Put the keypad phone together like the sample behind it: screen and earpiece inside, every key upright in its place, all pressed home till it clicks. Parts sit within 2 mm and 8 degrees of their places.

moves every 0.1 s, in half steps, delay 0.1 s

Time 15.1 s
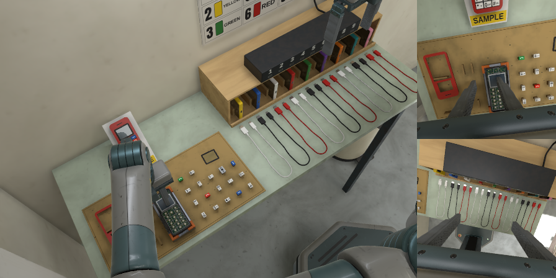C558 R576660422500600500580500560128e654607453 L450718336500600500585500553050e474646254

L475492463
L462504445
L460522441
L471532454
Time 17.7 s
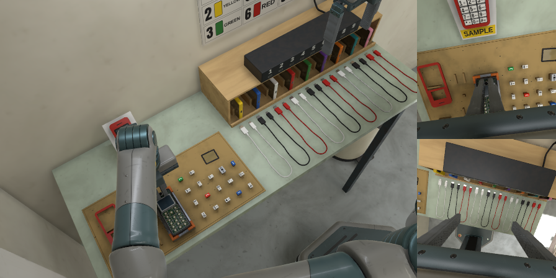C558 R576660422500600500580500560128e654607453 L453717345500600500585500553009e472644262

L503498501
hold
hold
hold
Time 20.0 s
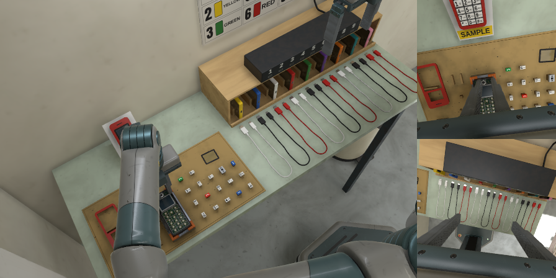C558 R576660422500600500580500560128e654607453 L455717346499600500585500553022e472644262

L505518502
L503514501
hold
L502508499
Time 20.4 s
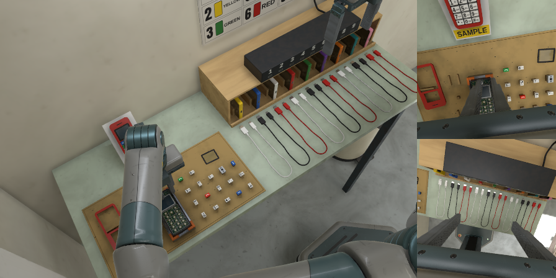C558 R577660422500600500580500560128e654607453 L456719347499600500585500553022e472645263

L502496499
L510486502499494498500
L521476507500482500500
L540472518500464500500
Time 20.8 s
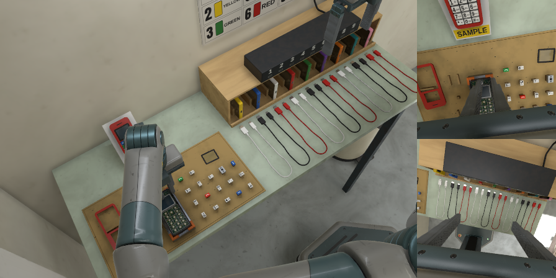C558 R576660422500600500580500560128e654608453 L456718347500600500584500554022e472645263

L561478528500444500500
L581488539500426500500e494488538
L594496548500410500500
L606500553500400500500
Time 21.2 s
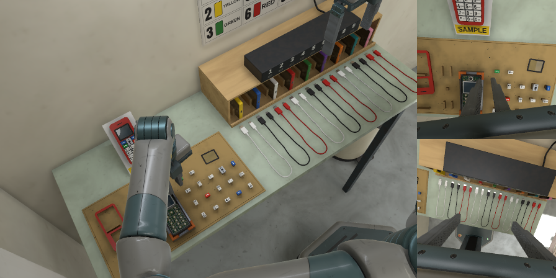C558 R577660422500600500580500560128e654607453 L465715351500600500564500577022e471643267

L611498555500394500500
L616498555500392500500
L615498553500392500500e496488578
L611500550500394500500e498488583
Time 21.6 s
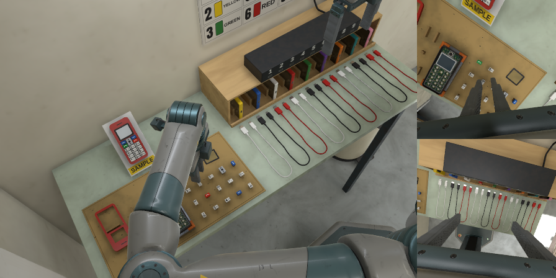C558 R576660422500600500580500560128e654607453 L482716360499600500513500599022e470642278

L605502547502402499500e500490578
L591510540502414499500e502498572
L574524533502432499500
L552534524499450498500
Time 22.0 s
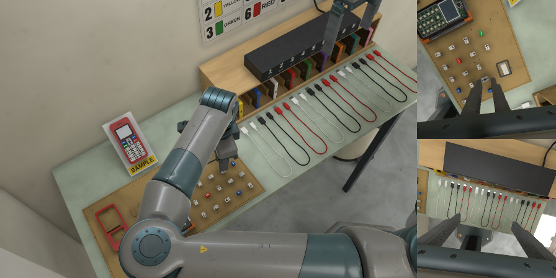C558 R576660422500600500580500560128e654608453 L498717367499600500462500593022e470641289

L531534514
L516528506
L507518501
L504510498
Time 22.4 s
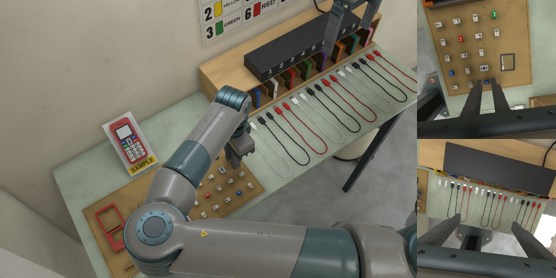C558 R576660422500600500580500560128e654608453 L502722370500600499447501585022e470643293

hold
hold
hold
hold
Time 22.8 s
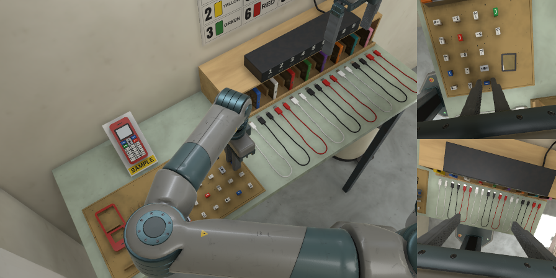C558 R576660422500600500580500560128e654608453 L502723370500600499447501585022e470644293

L503498501500500500496
hold
L503498501501500502496
L502498499
L502498499500500500496
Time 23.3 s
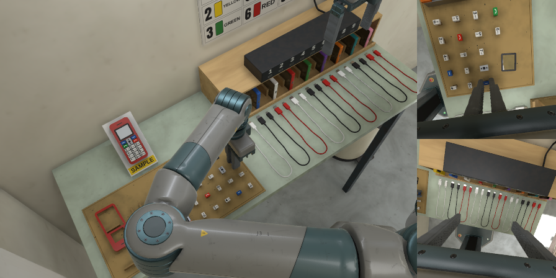C558 R576660422500600500580500560128e654608453 L503723370500600499447500585014e470644293

hold
L502492499
L502482499
L497466495501504502500
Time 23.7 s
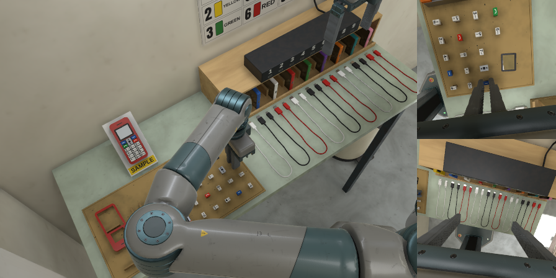C558 R576660422500600500580500560128e654608453 L502723370500600499447501585013e470643293

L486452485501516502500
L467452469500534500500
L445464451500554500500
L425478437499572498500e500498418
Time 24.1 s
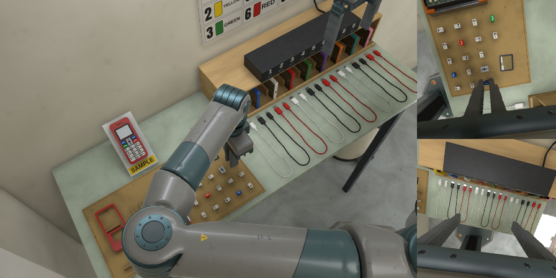C558 R577660422500600500580500560128e654608453 L499716367499600500456500590014e470641287

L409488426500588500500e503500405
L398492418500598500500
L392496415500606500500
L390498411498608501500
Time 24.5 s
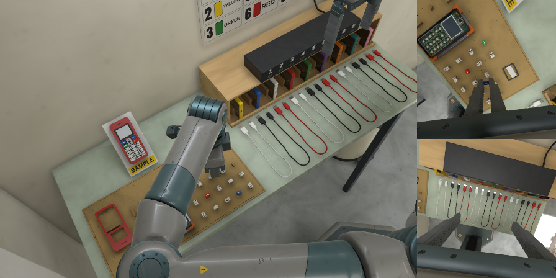C558 R576660422500600500580500560128e654607453 L485715356500600500502500600014e471642270

L389498409499608503500
L394498409499606503500
L403498414501600502500
L416498423500588500500
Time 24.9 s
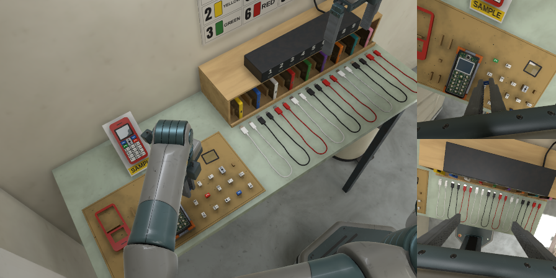C558 R576660422500600500580500560128e654608453 L468715342500600500556500583014e473644256

L433502439498570501500
L452506457498550501500
L473506476499530503500
L488506488
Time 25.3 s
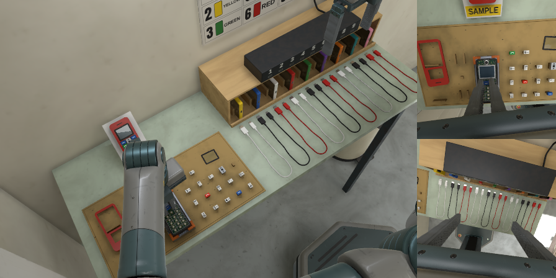C558 R576660422500600500580500560128e654608453 L457715333500600500582500557014e475646250

hold
hold
hold
hold
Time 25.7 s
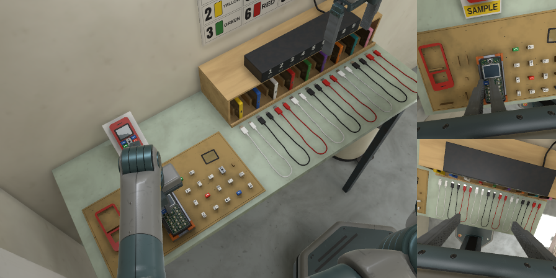C558 R576660422500600500580500560128e654608453 L456716332499600500585501553014e475646249

L503502501
L504506503
L505510502
L504512500
hold
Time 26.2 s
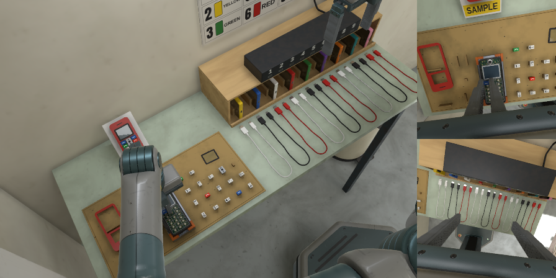C558 R576660422500600500580500560128e654608453 L456718333499600499585501553014e475646249

hold
hold
hold
L503498501500502500515
L503498501500502500509
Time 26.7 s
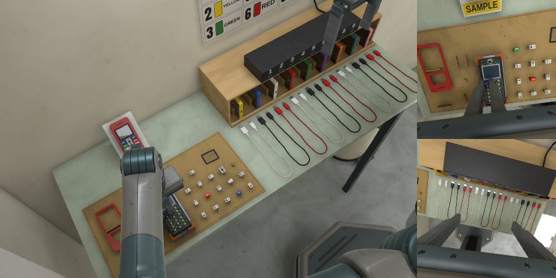C558 R576660422500600500580500560128e654608453 L456719332499600500585501553014e475647249

hold
hold
hold
L504490500
L507484501e500488504
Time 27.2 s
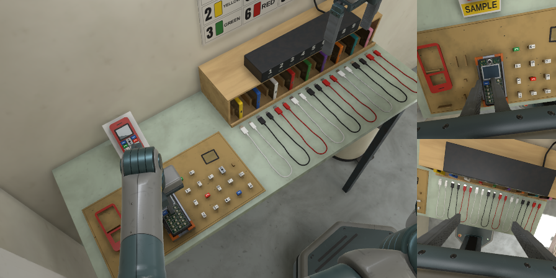C558 R576660422500600500580500560128e654608453 L456719333499600500585501552023e475647249

L517482503
L527488505
L527500505
L518510505
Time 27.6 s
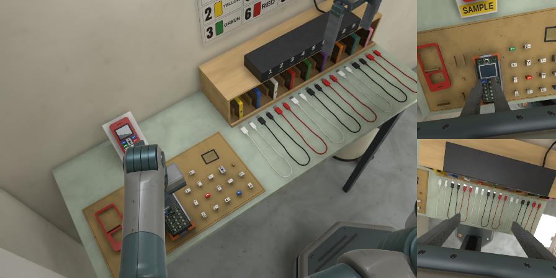C558 R576660422500600500580500560128e654608453 L459717333499600500585501552023e475645249

L510516502
L504518500
hold
hold
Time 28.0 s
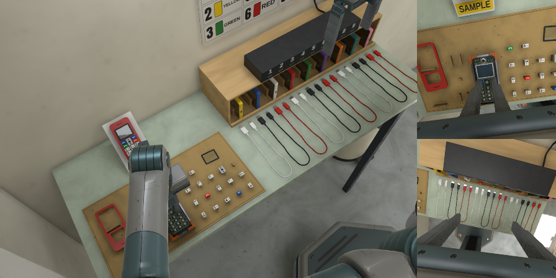C558 R577660422500600500580500560128e654608453 L460718333499600500585501553023e475645250

L504502500
L507490501
L525482506
L549476514
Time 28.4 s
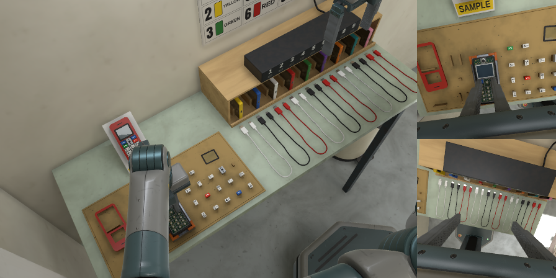C558 R576660422500600500580500560128e654608453 L460718334499600499585501552023e475645250

L585476523
L615482531
L638490537
L653498541e484486559
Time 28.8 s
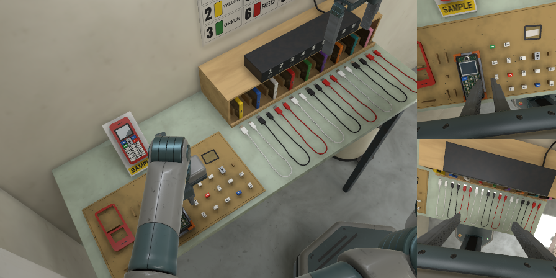C558 R577660422500600500580500560128e654608453 L475715338499600500585501553023e474645253

L656502542
L650506538
L628518534501498497500
L600532527
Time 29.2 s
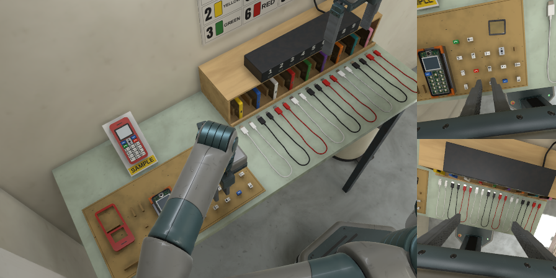C558 R576660422500600500580500560128e654608453 L498716345498600500585502553023e471643265

L564538518
L533536508
L515526504
L506516499
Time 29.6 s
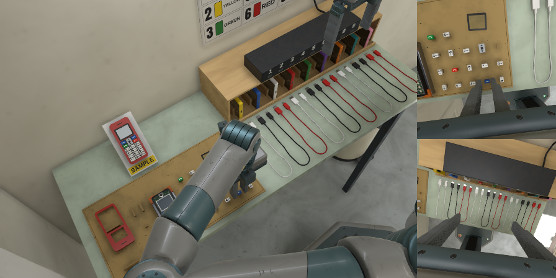C558 R576660422500600500580500560128e654608453 L506722347499600500585501553023e470645270

hold
hold
hold
hold
L503498501500500500496
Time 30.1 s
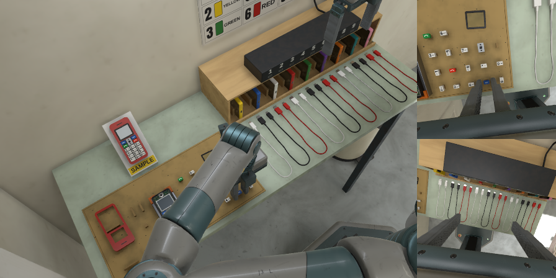C558 R576660422500600500580500560128e654608453 L506723347500600500585500553023e470645270

hold
L503498501500500500496
hold
L502498499500500500496
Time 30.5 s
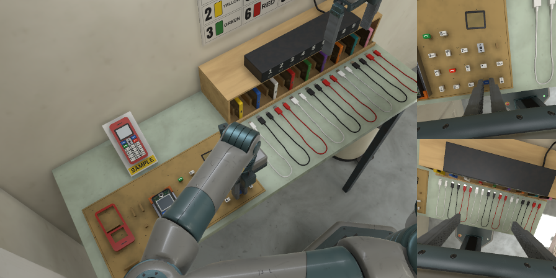C558 R576660422500600500580500560128e654608453 L506723347500600500585500553015e470645270

hold
L502492499
L502482499
L492466497
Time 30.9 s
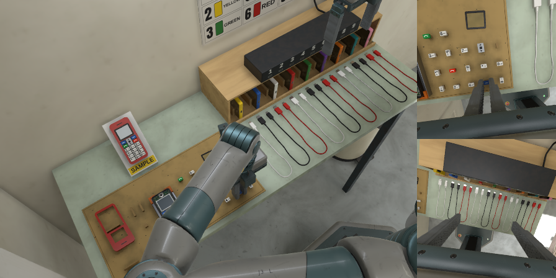C558 R576660422500600500580500560128e654608453 L506723347500600500585500553014e470645270

L475452494
L445454487
L413468480e510488451
L384482472
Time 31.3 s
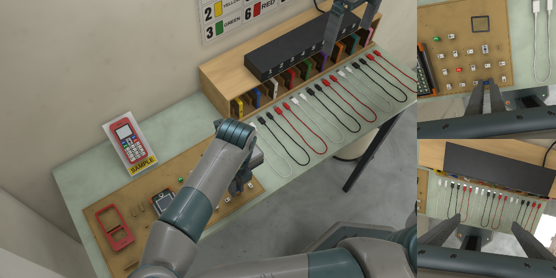C558 R577660422500600500580500560128e654608453 L501716346500600500585500553014e471643265

L367492464
L360496463
L360496463
L375498467
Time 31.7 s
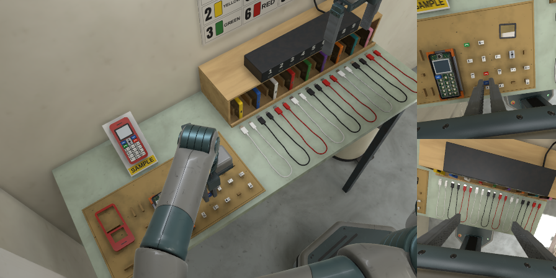C558 R576660422500600500580500560128e654608453 L480715341501600500585499553014e473644255

L397502472
L428506479
L461506488
L485504496
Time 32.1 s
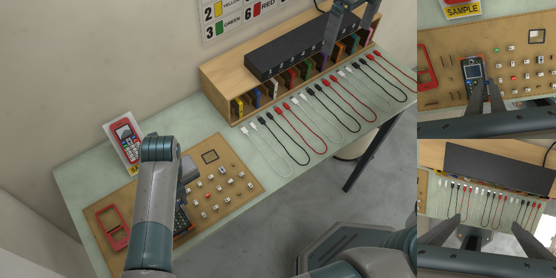C558 R576660422500600500580500560128e654608453 L464716337501600500585499553014e474645252

hold
hold
hold
L504502498
L504504498
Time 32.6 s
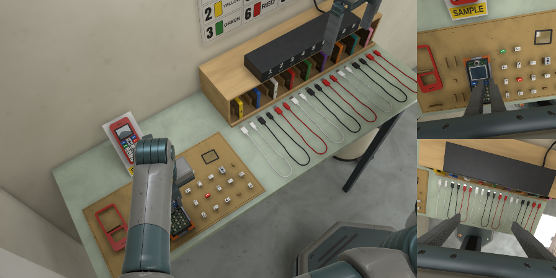C558 R576660422500600500580500560128e654608453 L463717337500600500585500553014e474645252

L504508498
L502508499
L502506499
hold
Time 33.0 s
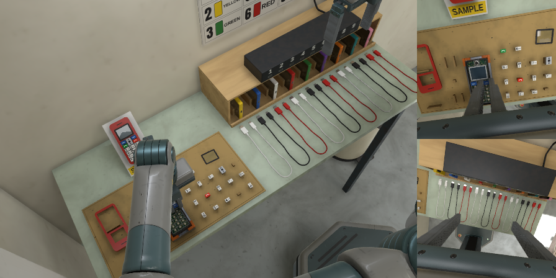C558 R576660422500600500580500560128e654608453 L463718336500600500585500553014e474646252

hold
hold
L504498498501500502515
L504498498501500502509
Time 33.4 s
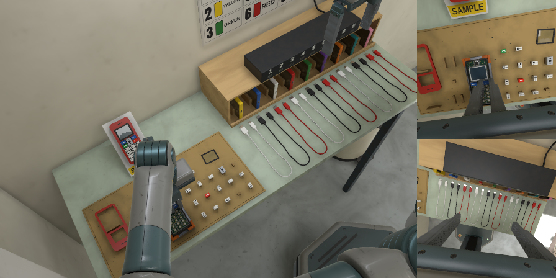C558 R576660422500600500580500560128e654608453 L463718336500600500585500553015e474646252

hold
hold
L503496501
L503490501
L508484503
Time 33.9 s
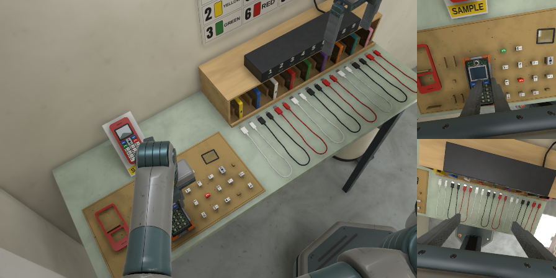C558 R576660422500600500580500560128e654608453 L463718336499600500585500553023e474646252

L518484505
L527490509
L524502508
L517512507e496496515
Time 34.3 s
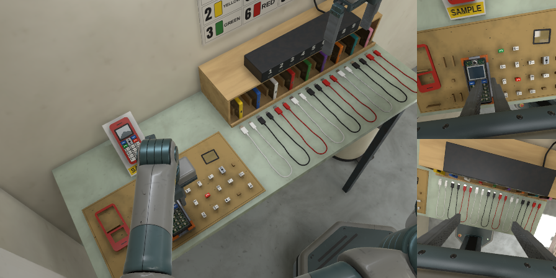C558 R576660422500600500580500560128e654608453 L465717337499600500585500553023e474646252

L508516503
L504516500
hold
hold
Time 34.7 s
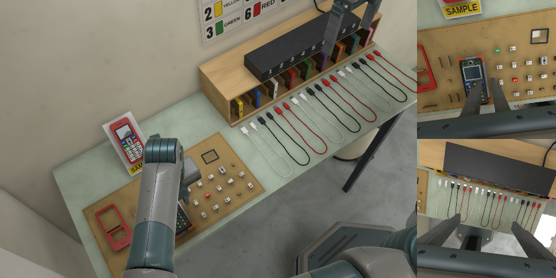C558 R577660422500600500580500560128e654608453 L466718338499600500585501553023e474645253

L502502499
L503490505
L502486537
L502484572
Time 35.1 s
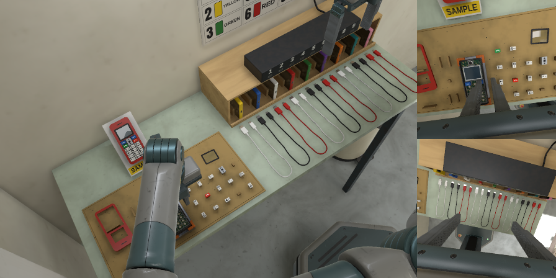C558 R576660422500600500580500560128e654608453 L466718338499600500585501553023e474645254

L501498602
L501516611
L501528584
L503530547500500500500
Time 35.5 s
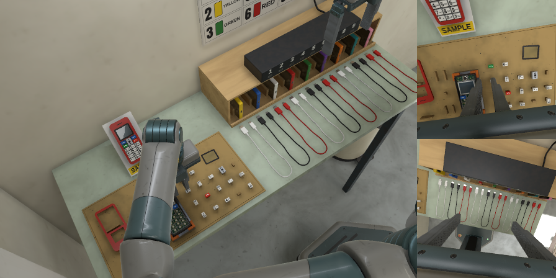C558 R577660422500600500580500560128e654608453 L466718353500600500585500553023e470645270

L502522519
L502514504
L501508502
hold
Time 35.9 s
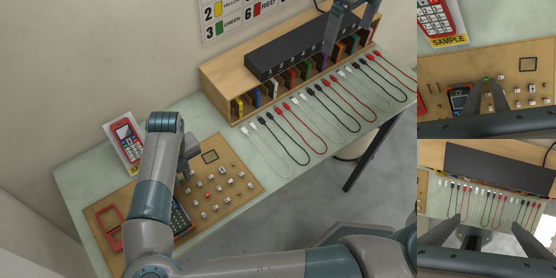C558 R576660422500600500580500560128e654607453 L466722357500600500585500553023e470646272

hold
hold
hold
L504496498
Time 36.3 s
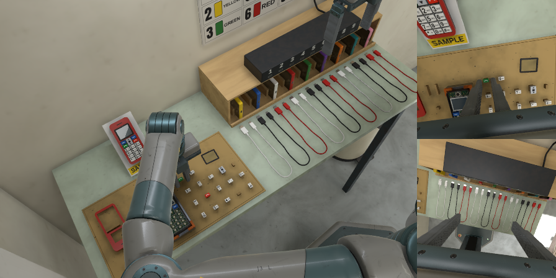C558 R576660422500600500580500560128e654608453 L466723357500600500585500553023e470646272

L504496498500500500496
hold
L503498501500500500496
hold
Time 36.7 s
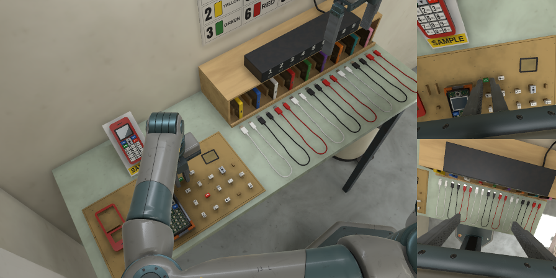C558 R576660422500600500580500560128e654607453 L466723357500600500585500553014e470646272

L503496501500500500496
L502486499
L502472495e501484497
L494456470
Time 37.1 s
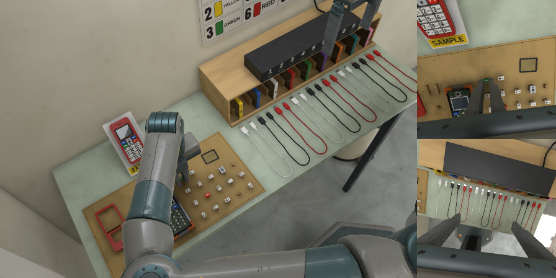C558 R576660422500600500580500560128e654608453 L466721357500600500585500553013e470645272

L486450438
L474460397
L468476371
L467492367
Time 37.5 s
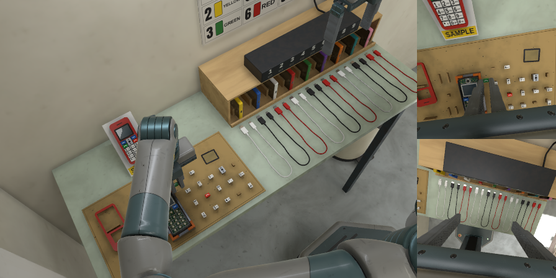C558 R576660422500600500580500560128e654608453 L462715345500600500585500553014e472644259

L472502382
L482506422
L492506457
hold
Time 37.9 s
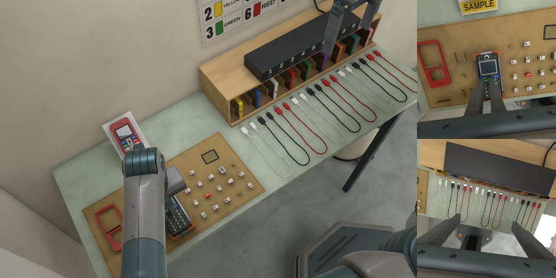C558 R576660422500600500580500560128e654608453 L458716330500600500585500553014e476646246

hold
hold
hold
L503502496
L503506496
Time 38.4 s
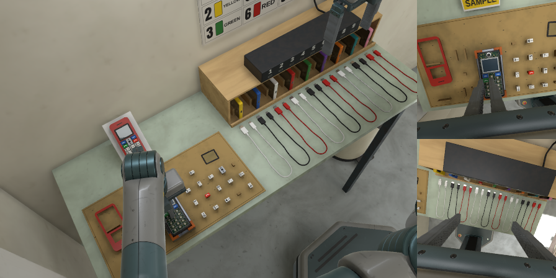C558 R576660422500600500580500560128e654608453 L458716329500600500585500553014e476646246

L505510497
L504510498
hold
hold
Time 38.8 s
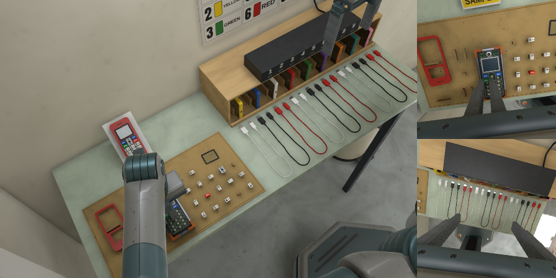C558 R576660422500600500580500560128e654608453 L458718329500600500585500553014e477647245

hold
hold
L504498500501500502515
L504498500501500502509
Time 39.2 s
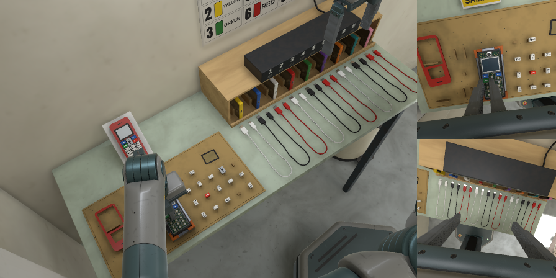C558 R576660422500600500580500560128e654608453 L458719329500600500585500553029e477647245

hold
L502498499500500500500
L502496499
L504490500
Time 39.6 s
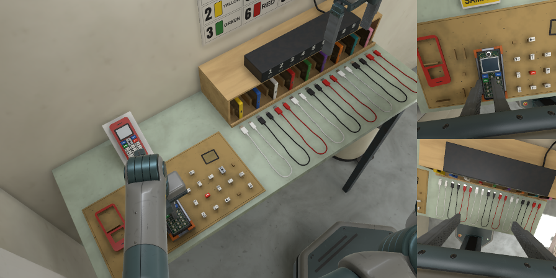C558 R576660422500600500580500560128e654608453 L458719329500600500585500553023e477647245

L508484503
L516484510
L523488515
L521500516
